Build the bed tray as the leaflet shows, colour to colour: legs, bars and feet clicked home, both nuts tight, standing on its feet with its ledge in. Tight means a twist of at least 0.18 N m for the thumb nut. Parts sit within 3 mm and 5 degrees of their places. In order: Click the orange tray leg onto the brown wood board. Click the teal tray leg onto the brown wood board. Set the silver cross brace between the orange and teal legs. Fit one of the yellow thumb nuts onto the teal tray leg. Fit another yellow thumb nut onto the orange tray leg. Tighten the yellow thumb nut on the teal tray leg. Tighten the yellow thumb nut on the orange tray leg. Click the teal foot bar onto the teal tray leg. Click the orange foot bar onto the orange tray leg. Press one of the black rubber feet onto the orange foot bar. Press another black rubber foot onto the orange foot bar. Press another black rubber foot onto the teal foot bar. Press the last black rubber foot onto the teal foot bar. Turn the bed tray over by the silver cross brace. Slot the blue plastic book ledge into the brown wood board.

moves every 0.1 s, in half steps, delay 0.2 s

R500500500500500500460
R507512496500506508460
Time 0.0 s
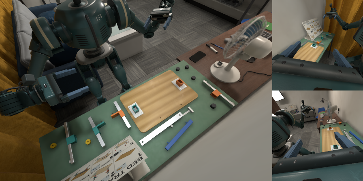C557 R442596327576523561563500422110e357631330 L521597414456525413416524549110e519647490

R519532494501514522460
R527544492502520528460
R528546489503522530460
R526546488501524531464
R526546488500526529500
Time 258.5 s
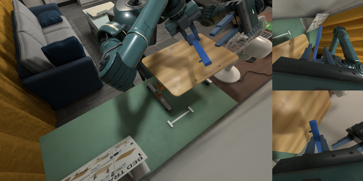C557 R555581358564575482577436508019e485565307 L564569341428550453436425518037e594589424

L464524469500500502500
L472520476
L478514483
L488508492
hold
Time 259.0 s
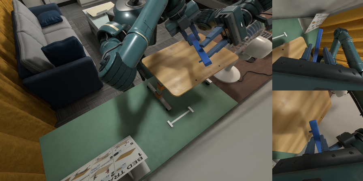C557 R555581358564575482577436508019e485565307 L554575333427549453438424518037e590592419

L500500500
L500500500500500500462
hold
hold
hold
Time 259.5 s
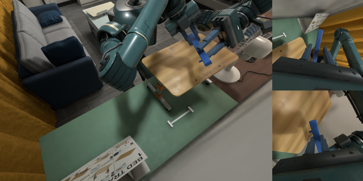C557 R555581358564575482577436508019e485565307 L553575333427549453438424518029e590592419

hold
hold
R500502500
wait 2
R500502500500500502525
hold
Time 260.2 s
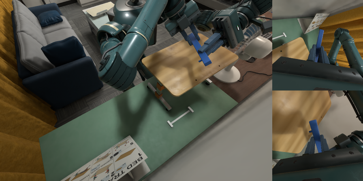C557 R555581358564575482577436508019e485565307 L553575333427549453438424518013e590592419

hold
hold
hold
hold
R488486503
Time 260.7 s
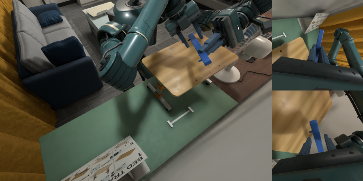C557 R555581358563575482577437508044e485565307 L553575333427549453438424518013e590592419

R467462509
R454444515 L503506503496504493500
R448440516 L508518508492510481500
R459456511 L513528513490516474500
R480478504 L516530515489518470500
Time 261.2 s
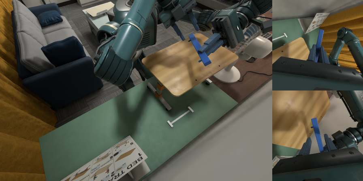C557 R546571361564575482577437508044e482559308 L554577334428552454434429523013e591592419

L515530513489518470500
L515530513491520469500
L516530515491520469500
L516528515491520471500
L516528515492522473500
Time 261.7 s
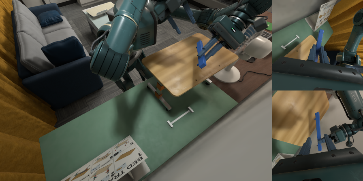C557 R544568361563575482577437508044e481558309 L558585338438567460422453542013e592591421

L516528515491524471500
L516528515494524473500
L516530515496524472500
L515528513494524473500
L516528515494526475500e502502500
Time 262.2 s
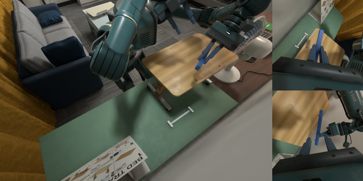C557 R544568361563575482577437508044e481558309 L562593342449579467425477562013e593590422

L516528515496526474500e500504500
L516528515499526476500
L515532513499524478500
L513536511499522480500e509492512
L510538510499518486500e512496516
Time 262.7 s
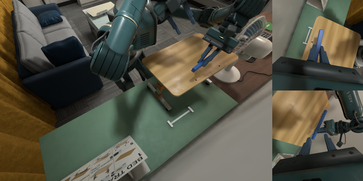C557 R544568361563575482577437508044e481558309 L566601346462589475439496579013e594590423

L505526505499508494500
L500516502
hold
hold
hold
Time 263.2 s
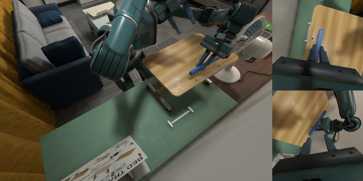C557 R544568361563575482577437508044e481558309 L568608347466591477446500584013e595591425

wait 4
L507506486
L515512474
L517514474502498498500
L514514480
L506508490
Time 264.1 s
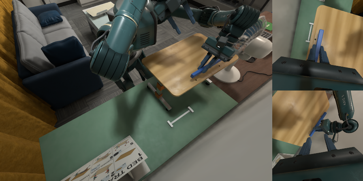C557 R544568361563575482577437508044e481558309 L570610343466591478445500584013e593590423

hold
hold
L502502500
L502506500500502502500
L500508500
L500510500
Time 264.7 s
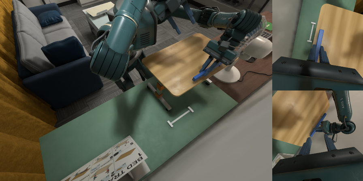C557 R544568361563575482577437508044e481558309 L571611342466591478445500584013e593591422

L500512500
L500510500
L500506500
hold
hold
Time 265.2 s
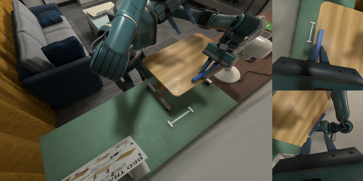C557 R544568361563575482577437508044e481558309 L571614342466591478446500584013e593592422

hold
L502506500
L502510500
L500508500
L500504500
hold
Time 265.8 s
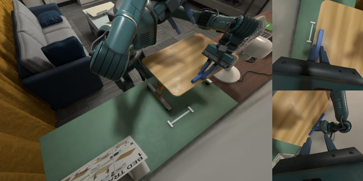C557 R544568361563575482577437508044e481558309 L571615342465591478446500584013e593593423

L500502500500498500500
hold
hold
L500500500500498500525
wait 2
L502494500
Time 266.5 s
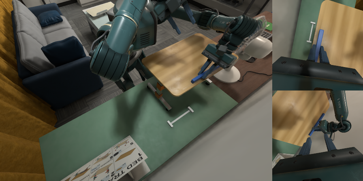C557 R544568361563575482577437508044e481558309 L571615342465591478445500584027e594594423

L507466505
L509436512
L500422529
L487424544e513454522
L470432558e521456536
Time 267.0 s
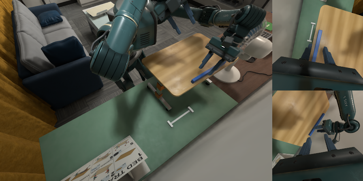C557 R544568361563575482577437508044e481558309 L572604345465591477445500584038e594587424

L459442565e519456539
L468460550502500500500e514470534
L481478527e507480521
L492490510e502488510
hold
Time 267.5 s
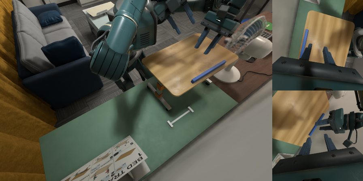C557 R544568361563575482577437508044e481557309 L564590358466591478445500583038e598577433

L500500500
hold
hold
hold
hold
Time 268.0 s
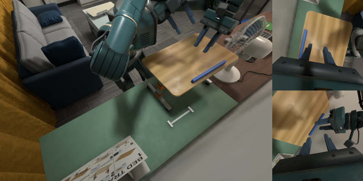C557 R544568361563575482577437508044e481558309 L564590358466591478445500584038e598577433

hold
hold
hold
hold
hold
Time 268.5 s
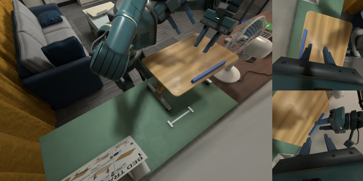C557 R544568361563575482577437508044e481558309 L564590358466591478445500584038e598577433

done
